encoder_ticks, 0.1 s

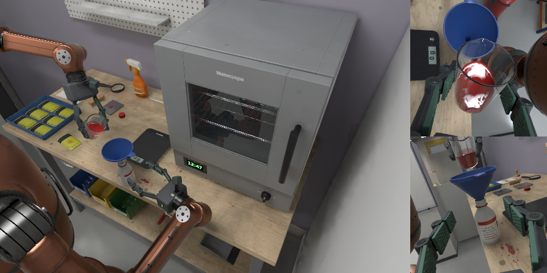R joints 0 18 31 119 116 -98 -55, 408 -240 148, 18 98 0, 98 -18 0, 86. L joints 110 50 -96 97 -45 68 -46, 434 -30 264, -24 -30 -92, -95 26 16, 66. Torso joints 454. Camera -12 -759 933, 62 36 -70, 48 -88 -3
2043,2258,2402,3406,3373,938,1428,86,3300,2612,961,3150,1536,2825,1521,66,454

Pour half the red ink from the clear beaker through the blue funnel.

2043,2258,2401,3406,3373,938,1428,86,3300,2612,961,3150,1536,2825,1521,56,454
